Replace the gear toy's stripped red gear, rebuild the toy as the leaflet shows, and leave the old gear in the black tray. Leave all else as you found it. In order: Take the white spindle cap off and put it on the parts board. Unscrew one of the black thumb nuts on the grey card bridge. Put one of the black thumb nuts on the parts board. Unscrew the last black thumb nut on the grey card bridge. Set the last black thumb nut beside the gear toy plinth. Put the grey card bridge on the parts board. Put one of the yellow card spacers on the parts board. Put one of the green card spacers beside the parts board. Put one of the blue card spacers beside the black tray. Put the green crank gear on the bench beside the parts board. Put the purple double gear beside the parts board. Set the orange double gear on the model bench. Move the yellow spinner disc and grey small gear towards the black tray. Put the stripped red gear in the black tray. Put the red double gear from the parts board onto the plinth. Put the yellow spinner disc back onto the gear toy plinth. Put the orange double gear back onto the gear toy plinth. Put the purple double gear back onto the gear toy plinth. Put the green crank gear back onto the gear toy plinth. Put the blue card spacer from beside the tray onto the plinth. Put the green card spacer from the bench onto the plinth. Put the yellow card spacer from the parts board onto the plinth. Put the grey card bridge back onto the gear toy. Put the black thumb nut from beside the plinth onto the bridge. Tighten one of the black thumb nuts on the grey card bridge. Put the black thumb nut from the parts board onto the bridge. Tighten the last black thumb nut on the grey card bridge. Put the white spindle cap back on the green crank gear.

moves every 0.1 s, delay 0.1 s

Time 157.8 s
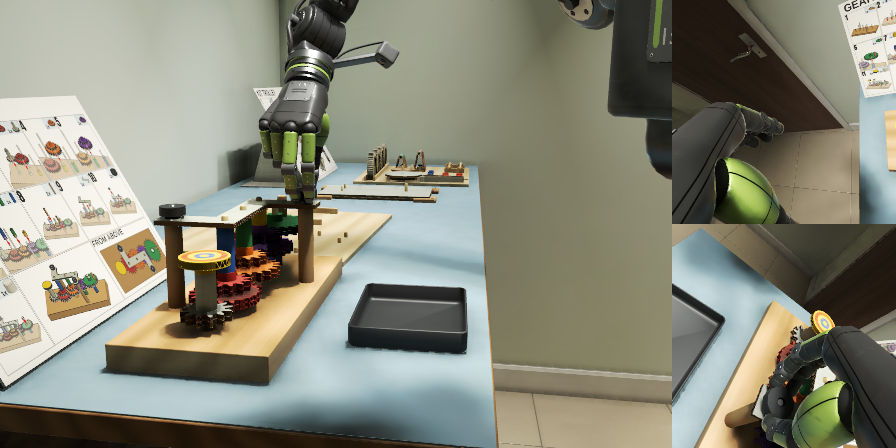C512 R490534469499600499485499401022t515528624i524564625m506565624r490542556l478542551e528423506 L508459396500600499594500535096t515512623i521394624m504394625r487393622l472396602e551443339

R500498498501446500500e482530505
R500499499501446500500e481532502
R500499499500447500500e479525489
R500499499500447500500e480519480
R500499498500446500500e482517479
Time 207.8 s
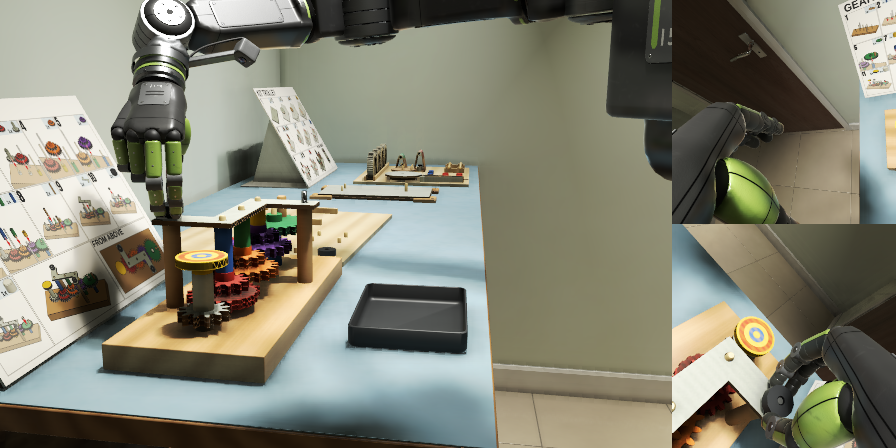C512 R453535444499600500516500401022t516529624i524566625m506566625r490542556l478542551e510477504 L508458396500600499594500535096t515512623i521394624m504394625r487393622l472396602e551443339

R502499498501468500500
R502499498501487500500
hold
R502499499501499500500
Rt498516495m500495498r500501500
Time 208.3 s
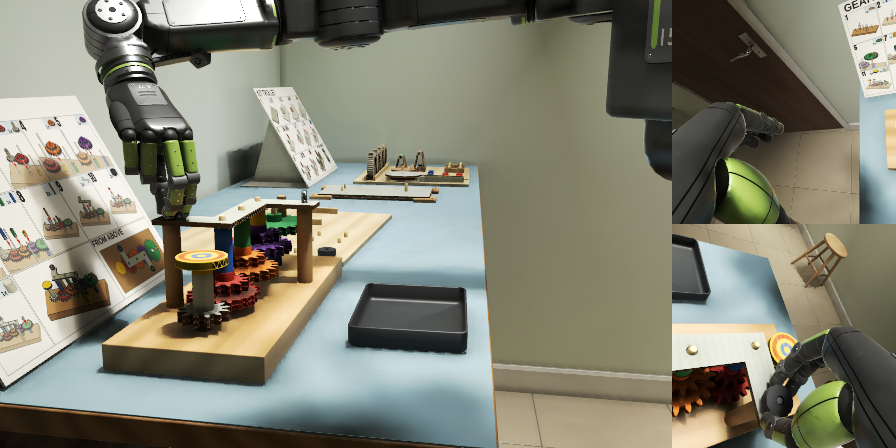C512 R453535444500600499558499418022t517529624i524566625m506565625r490542556l478542551e505478486 L508459396500600499594500535096t515512623i521394624m504394625r487393622l472396602e551443339

hold
R502499499500500500500
hold
hold
hold
